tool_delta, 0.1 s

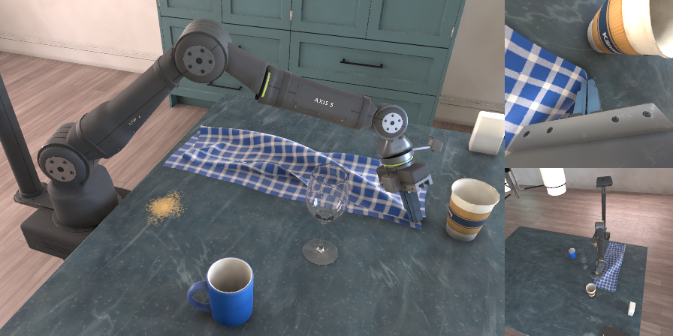R 354 648 717, 35 86 -36, 40 -49 -78, 1. Camera 675, 0 58 81, 100 1 0

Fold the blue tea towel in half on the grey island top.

R491501500501499500515
